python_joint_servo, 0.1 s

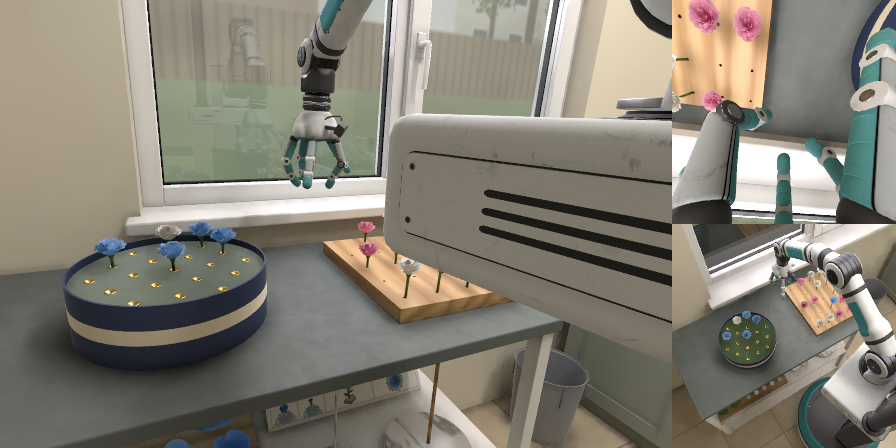R joints 11 51 72 1 55 -42, 715 -118 199, 2 1 -100, 86 52 2, 56, tips 0 -36 147, 113 -37 129, 21 29 147, -21 29 147, -113 -37 129. Torso joints 767. Base. Camera 8 370 347, 76 -59 -28, -61 -79 3
arm.servo_j([0.186, 0.898, 1.258, 0.020, 0.965, -0.738])
arm.gripper.move(0.056)
arm.move_thumb(0.000, -0.036, 0.147)
arm.move_index(0.113, -0.037, 0.129)
arm.move_middle(0.021, 0.029, 0.147)
arm.move_ring(-0.021, 0.029, 0.147)
arm.move_little(-0.113, -0.037, 0.129)
torso.move(0.767)
base.move(0.000, 0.000, 0.000)

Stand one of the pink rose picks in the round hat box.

arm.servo_j([0.254, 0.906, 1.248, 0.023, 0.961, -0.807])
arm.move_index(0.112, -0.036, 0.130)
arm.move_little(-0.113, -0.036, 0.129)
